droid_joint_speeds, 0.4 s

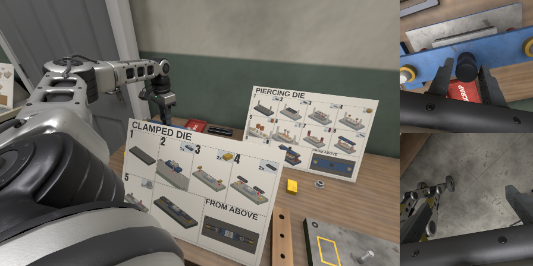R joints 101 -7 62 102 72 115 78, 304 -461 370, 0 0 -100, 0 -100 0, 110. L joints 109 83 -118 62 97 -83 161, 364 640 151, 0 0 -100, -6 100 0, 38. Torso joints 481. Base. Head 52 36. Camera 94 69 521, 50 64 -58, 79 -62 0

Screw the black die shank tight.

[0.00, 0.00, 0.00, 0.00, 0.00, 0.00, 0.00, 0.00, 0.00, 0.00, 0.00, 0.00, 0.00, 0.00, 0.01, 1.00, 0.000, 0.000, 0.000, 0.000, 0.00, 0.00]
